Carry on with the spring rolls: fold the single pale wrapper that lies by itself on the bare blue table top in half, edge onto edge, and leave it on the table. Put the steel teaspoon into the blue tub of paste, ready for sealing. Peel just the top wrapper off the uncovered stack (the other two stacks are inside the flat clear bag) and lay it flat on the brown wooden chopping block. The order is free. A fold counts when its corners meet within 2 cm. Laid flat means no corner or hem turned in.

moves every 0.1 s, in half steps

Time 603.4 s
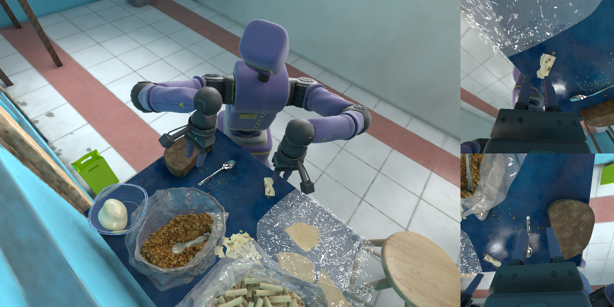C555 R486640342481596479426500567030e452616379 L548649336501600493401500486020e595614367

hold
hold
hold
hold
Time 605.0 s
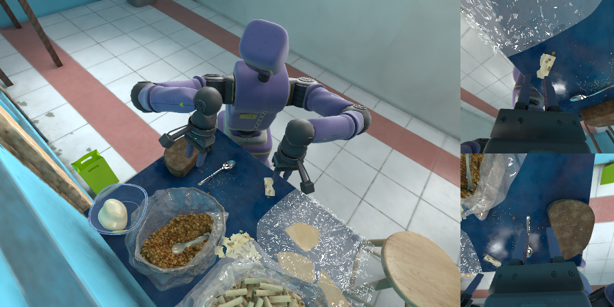C555 R486640342481596479426500567030e452616379 L548649336501600493401500486020e595614367

hold
hold
hold
hold
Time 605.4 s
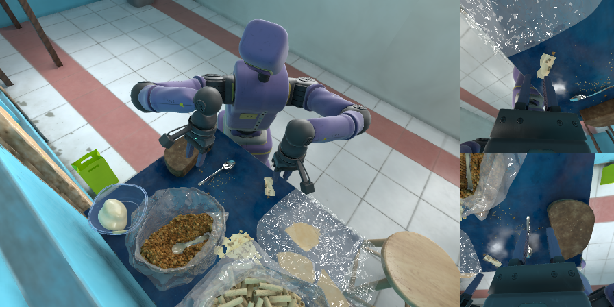C555 R486640342481596479426500567030e452616379 L548649336501600493401500486020e595614367

R514508505502504497500
R527518508504510495500e512492491
R538528509506516495500e516486489
R544536511509518492500e520484487
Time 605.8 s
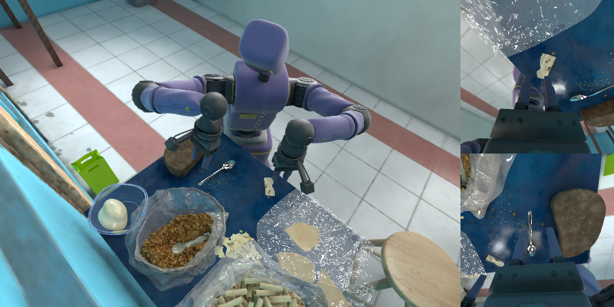C555 R491644343483597484431500572030e453614378 L548648336502600493401500486020e595614367

R541540508507516490500e517490488
R535542506507514490500e514502485
R526536505506510492500
R518526503504508495500
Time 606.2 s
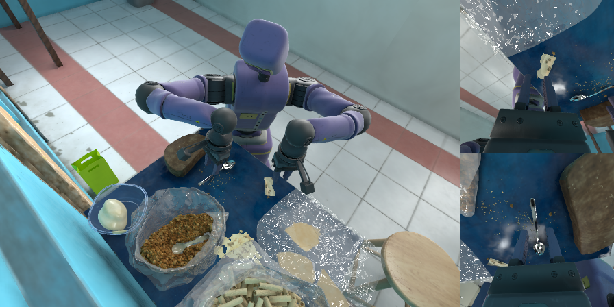C555 R499653344487599491439500579030e456614375 L548649336502600493401500486020e595614367

R509514504
R505504504
hold
hold
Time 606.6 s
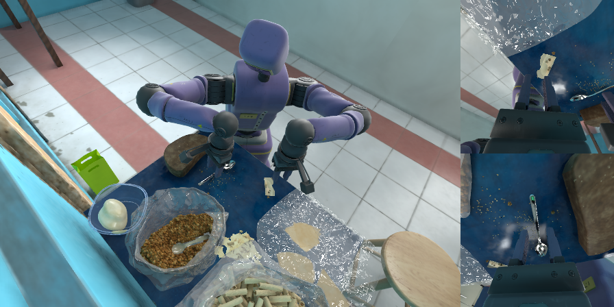C555 R500655344488599492441500580030e457614375 L548649336501600493401500486020e595614367

hold
hold
hold
hold
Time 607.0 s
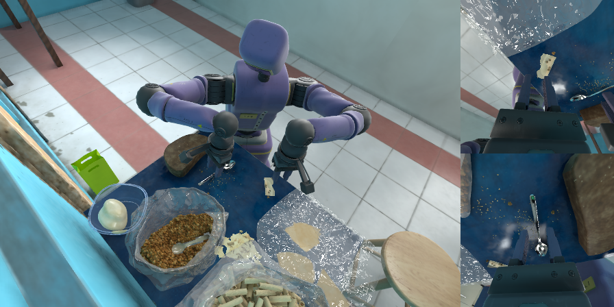C555 R500655344488599492441500580030e457614375 L548649336501600493401500486020e595614367

hold
hold
hold
hold
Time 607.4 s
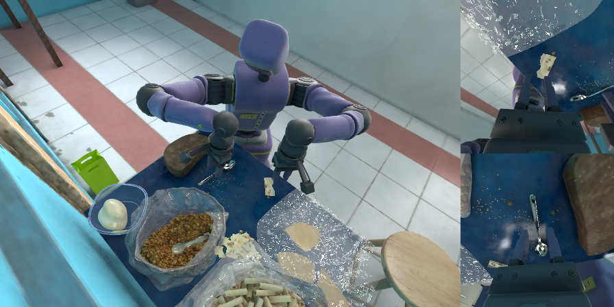C555 R500655344488599492441500580030e457614375 L548649336501600493401500486020e595614367

hold
hold
hold
hold
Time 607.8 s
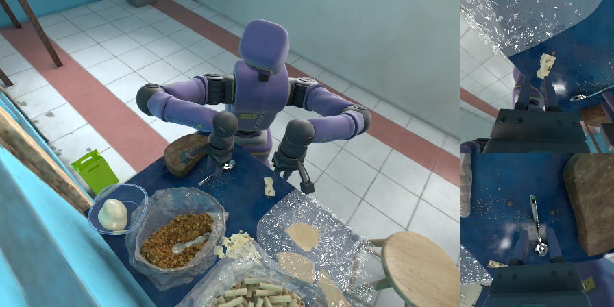C555 R500655344488599492441500580030e457614375 L548649336501600493401500486020e595614367

hold
hold
hold
hold
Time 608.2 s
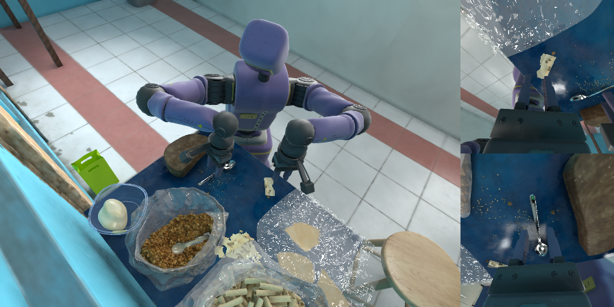C555 R500655344488599492440500580030e457614375 L548649336501600493401500486020e595614367

hold
hold
R499514504500496500495
R501528506500494500494
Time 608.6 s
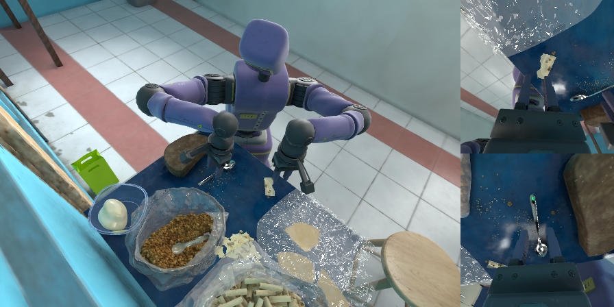C555 R500656344488599492439500580030e456615375 L548649336501600493401500486020e595614367

R501528506500496500500
R500520503
R500510503
R500502503500498500500
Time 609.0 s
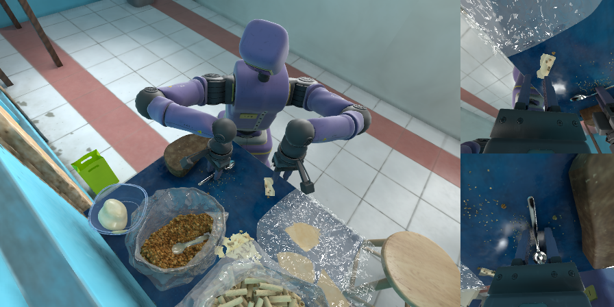C555 R500661345489599492438500579024e455617374 L548649336501600493401500486020e595614367

hold
R502498501500500500476
hold
hold
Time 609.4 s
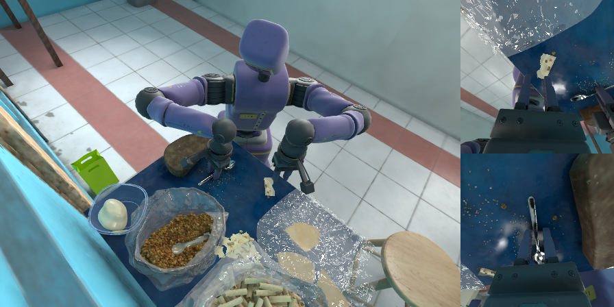C555 R500661344489599492438500578011e455618374 L548649336501600493401500486020e595614367

hold
hold
hold
hold
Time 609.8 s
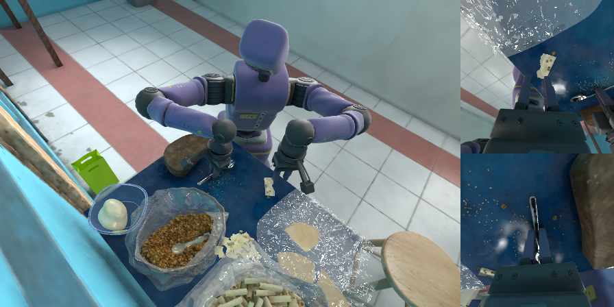C555 R500661344489599492438500578006e455618374 L548649336501600493401500486020e595614367

hold
hold
hold
hold
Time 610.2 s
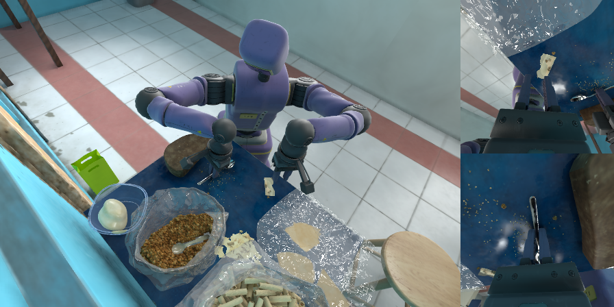C555 R500661344489599492438500578006e455618374 L548649336501600493401500486020e595614367

hold
hold
hold
hold
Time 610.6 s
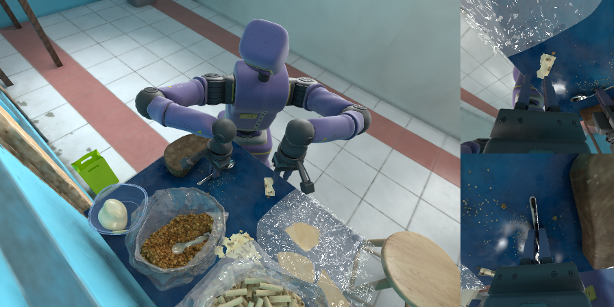C555 R500661344489599492438500578006e455618374 L548649336501600493401500486020e595614367

hold
hold
hold
R500480503
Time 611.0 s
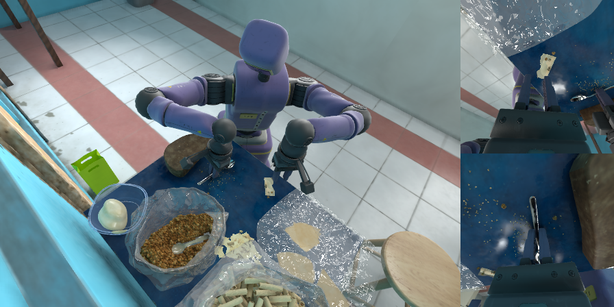C555 R500661344489599492438500578006e455618374 L548649336501600493401500486020e595614367

R500460503499500502500
R496444499495500504500
R482436494492498507500
R456444482491494508500
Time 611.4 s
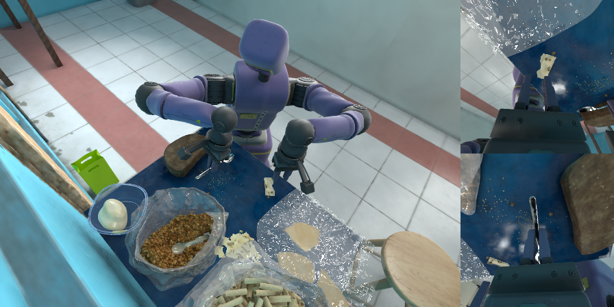C555 R498650344487598488437501578006e456613376 L548649336501600493401500486020e595614367

R430458470488490509500
R416464465487488510500e473502530
R412468464487488510500
R412470464487488510500
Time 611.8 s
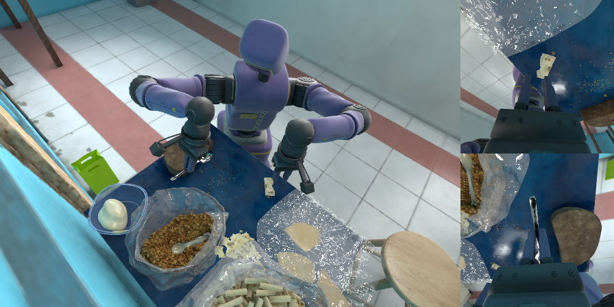C555 R480642336482596479430503572006e450614383 L548648336501600493401500486020e595614367

R412470464486488512500
R411470461484486511500
R417470458484484511500
R426476452482480511500
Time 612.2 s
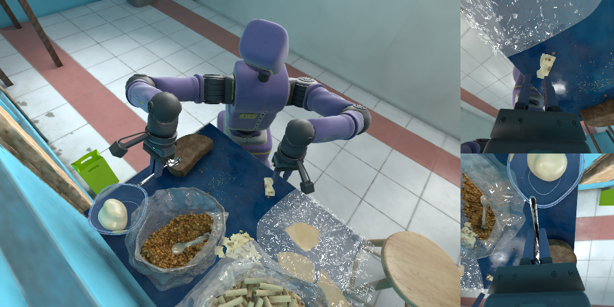C555 R461635327479592467422505563006e446617387 L548649336501600493401500486020e595614367

R437482448482476511500
R451490446481474508500
R465494444482472507500
R475498444482472507500
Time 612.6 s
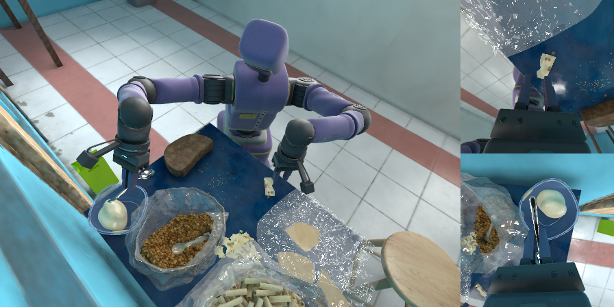C555 R450633314482586452411507546006e446618386 L548649336501600493401500486020e595614367

R479500444481472506500
R481500448482472507500e510500483
R485500454484474505500
R488498466488482503500
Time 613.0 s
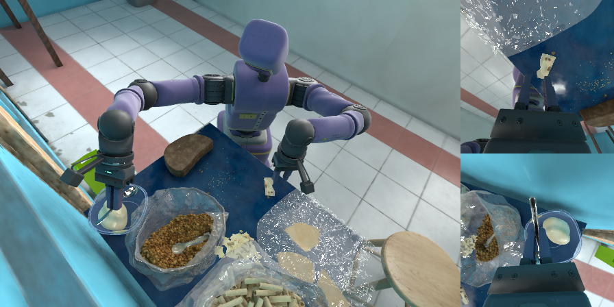C555 R445634302491579439404508525006e447619383 L548649336501600493401500486020e595614367

R491500478492488504500
hold
R500498500
hold
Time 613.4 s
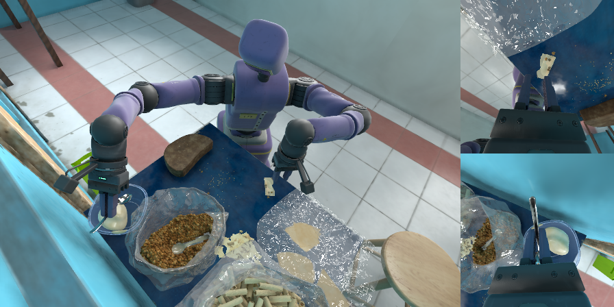C555 R444634299493576436402508520006e448619382 L548649336501600493401500486020e595614367

hold
hold
hold
hold
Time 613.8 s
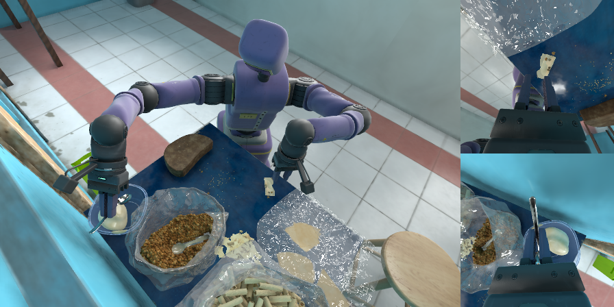C555 R444634299493576436402508520006e448619382 L548649336501600493401500486020e595614367

hold
hold
hold
hold
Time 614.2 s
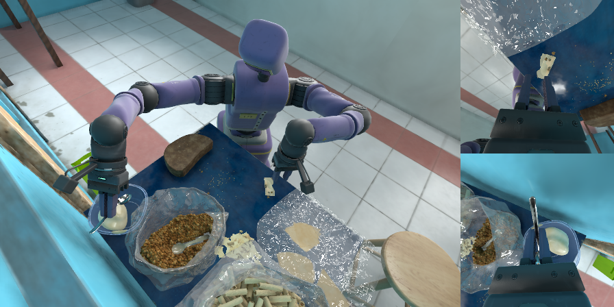C555 R444634299493576436402508520006e448619382 L548649336501600493401500486020e595614367

hold
hold
hold
hold
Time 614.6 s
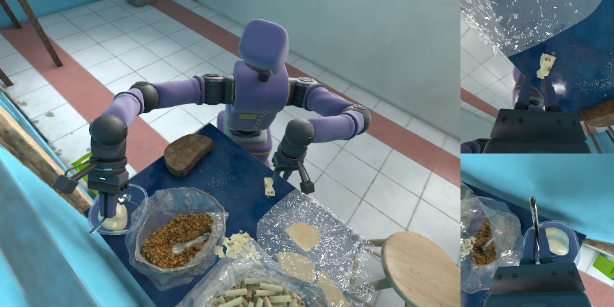C555 R444634299493576436402508520006e448619382 L548649336501600493401500486020e595614367

hold
hold
hold
hold
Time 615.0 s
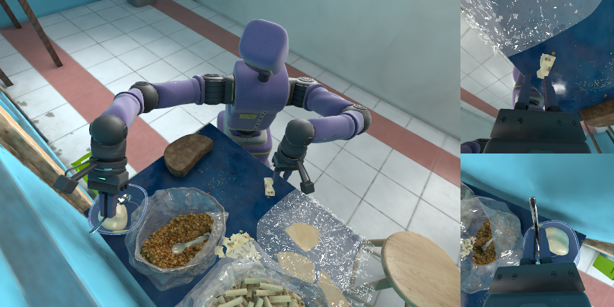C555 R444634299493576436402508520006e448619382 L548649336501600493401500486020e595614367

hold
hold
hold
hold
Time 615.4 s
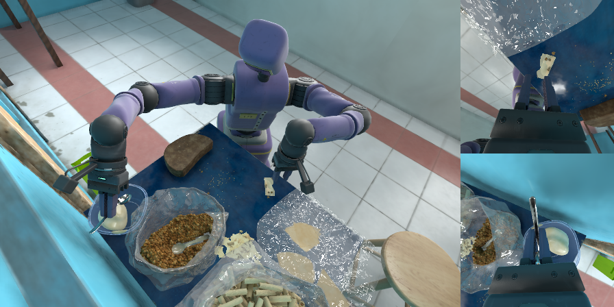C555 R444634299493576436402508520006e448619382 L548649336501600493401500486020e595614367

hold
hold
hold
hold
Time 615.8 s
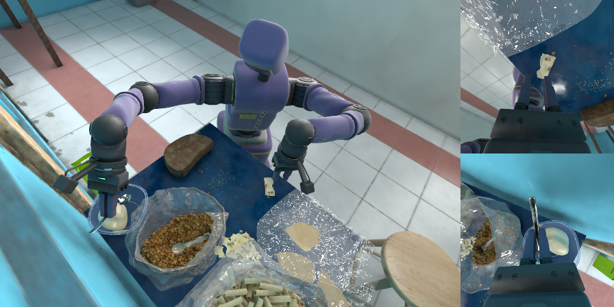C555 R444634299493576436402508520006e448619382 L548649336501600493401500486020e595614367

hold
hold
hold
hold
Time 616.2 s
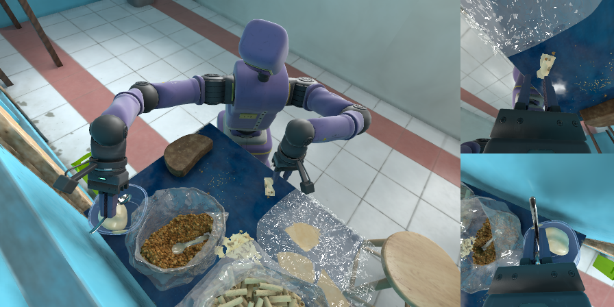C555 R444634299493576436402508520006e448619382 L548649336501600493401500486020e595614367

hold
hold
hold
hold
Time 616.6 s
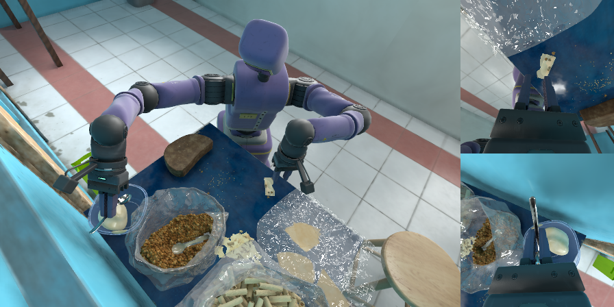C555 R444634299493576436402508520006e448619382 L548649336501600493401500486020e595614367

hold
hold
hold
hold
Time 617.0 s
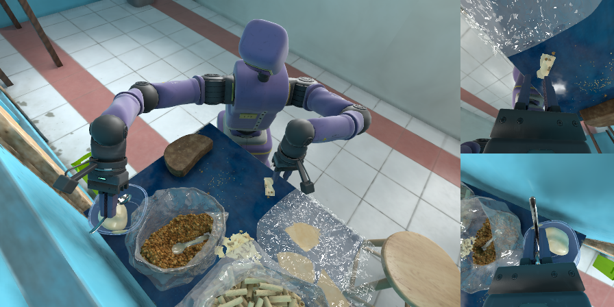C555 R444634299493576436402508520006e448619382 L548649336501600493401500486020e595614367

hold
hold
hold
hold
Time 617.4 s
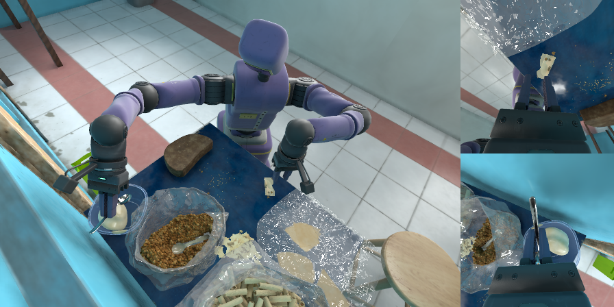C555 R444634299493576436402508520006e448619382 L548649336501600493401500486020e595614367

hold
hold
hold
hold
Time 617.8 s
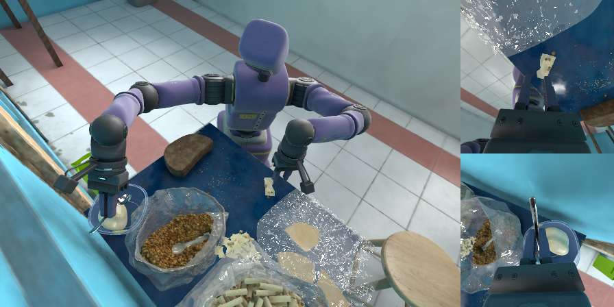C555 R444634299493576436402508520006e448619382 L548649336502600493401500486020e595614367

hold
hold
hold
hold
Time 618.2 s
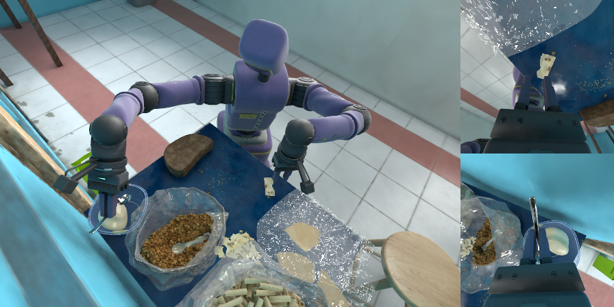C555 R444634299493576436402508520006e448619382 L548649336501600493401500486020e595614367

hold
hold
hold
hold
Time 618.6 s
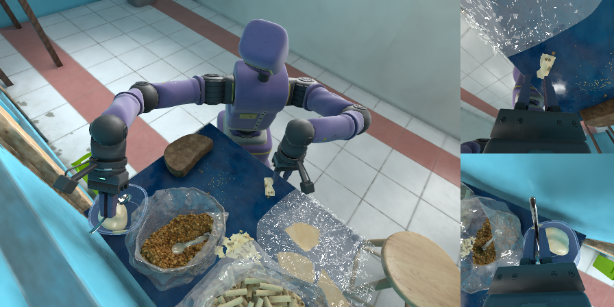C555 R444634299493576436402508520006e448619382 L548649336501600493401500486020e595614367

hold
hold
hold
hold
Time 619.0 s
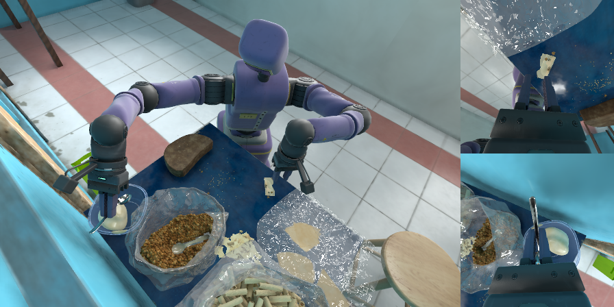C555 R444634299493576436402508520006e448619382 L548649336501600493401500486020e595614367

hold
hold
hold
hold
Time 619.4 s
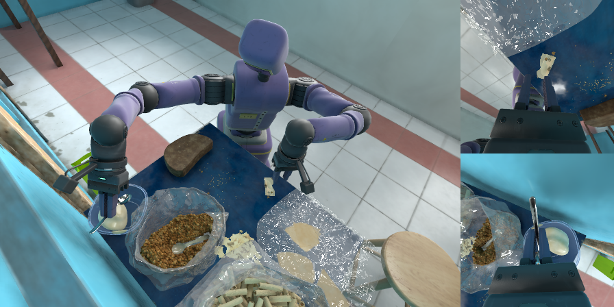C555 R444634299493576436402508520006e448619382 L548649336501600493401500486020e595614367

hold
hold
hold
hold
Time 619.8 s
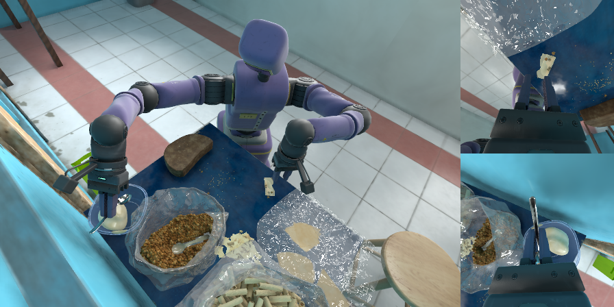C555 R444634299493576436402508520006e448619382 L548649336501600493401500486020e595614367

hold
hold
hold
hold
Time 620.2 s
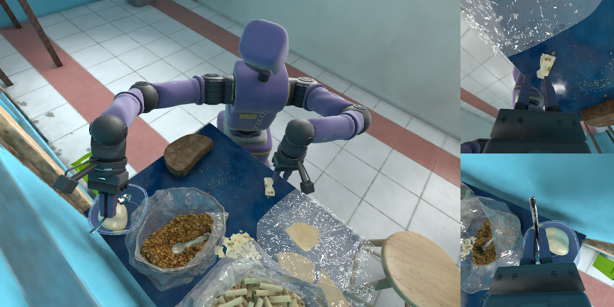C555 R444634299493576436402508520006e448619382 L548649336501600493401500486020e595614367

hold
hold
hold
hold
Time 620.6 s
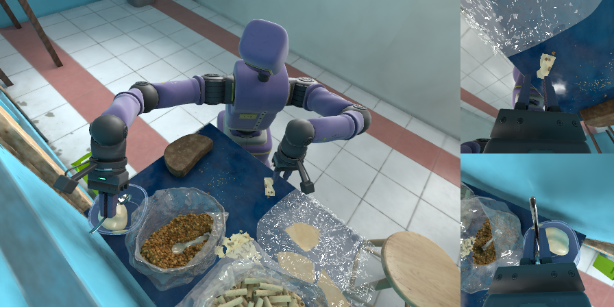C555 R444634299493576436402508520006e448619382 L548649336501600493401500486020e595614367

hold
hold
hold
hold
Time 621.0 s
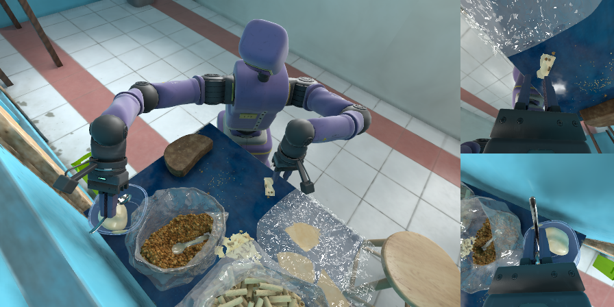C555 R444634299493576436402508520006e448619382 L548649336501600493401500486020e595614367

hold
hold
hold
hold
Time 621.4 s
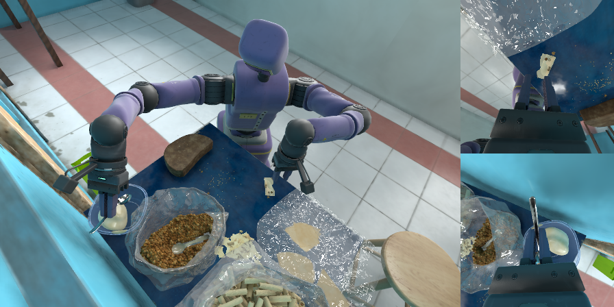C555 R444634299493576436402508520006e448619382 L548649336501600493401500486020e595614367

hold
hold
hold
hold
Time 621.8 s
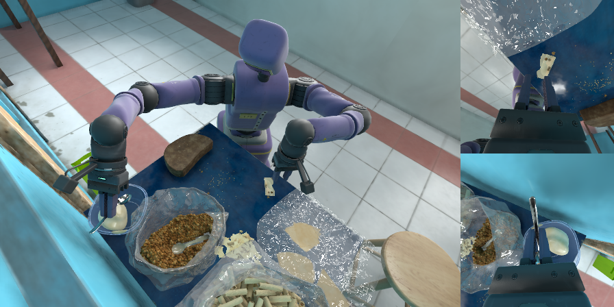C555 R444634299493576436402508520006e448619382 L548649336501600493401500486020e595614367

hold
hold
hold
hold
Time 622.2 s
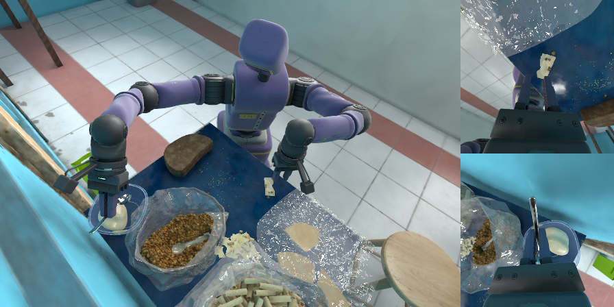C555 R444634299493576436402508520006e448619382 L548649336501600493401500486020e595614367

hold
hold
hold
hold
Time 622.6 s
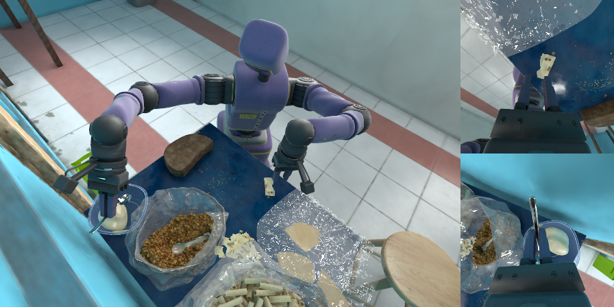C555 R444634299493576436402508520006e448619382 L548649336501600493401500486020e595614367

hold
hold
hold
hold
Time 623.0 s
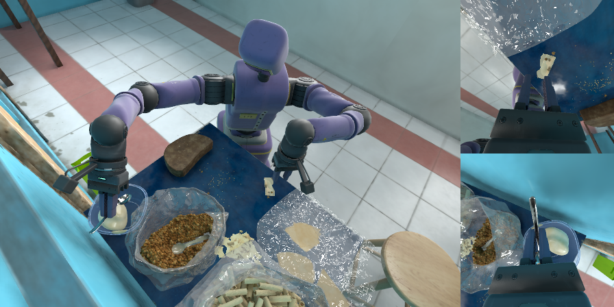C555 R444634299493576436402508520006e448619382 L548649336502600493401500486020e595614367

hold
hold
hold
hold
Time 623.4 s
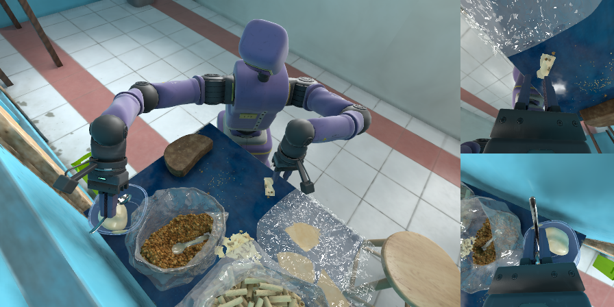C555 R444634299493576436402508520006e448619382 L548649336501600493401500486020e595614367

hold
hold
hold
hold
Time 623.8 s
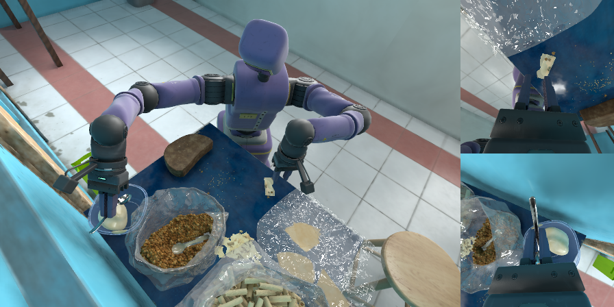C555 R444634299493576436402508520006e448619382 L548649336501600493401500486020e595614367

hold
hold
hold
hold
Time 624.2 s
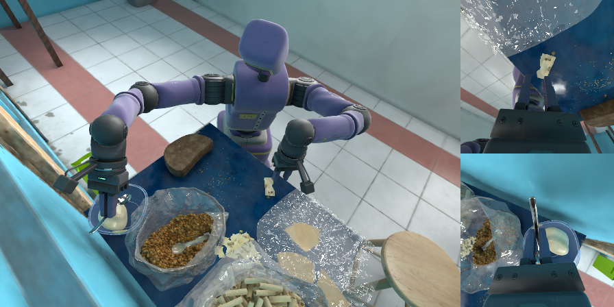C555 R444634299493576436402508520006e448619382 L548649336501600493401500486020e595614367

hold
hold
hold
hold
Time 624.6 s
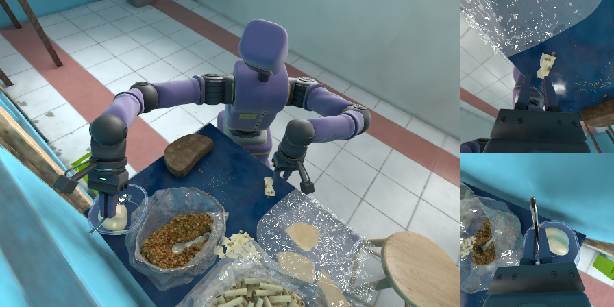C555 R444634299493576436402508520006e448619382 L548649336501600493401500486020e595614367

hold
hold
hold
hold
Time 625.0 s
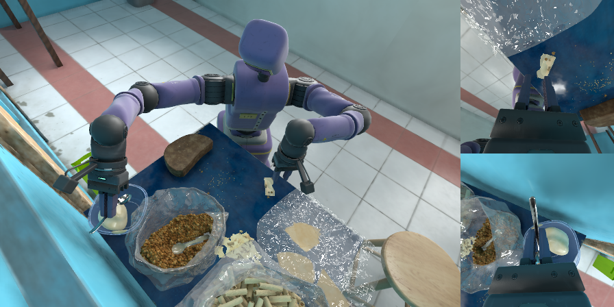C555 R444634299493576436402508520006e448619382 L548649336501600493401500486020e595614367

hold
hold
hold
hold
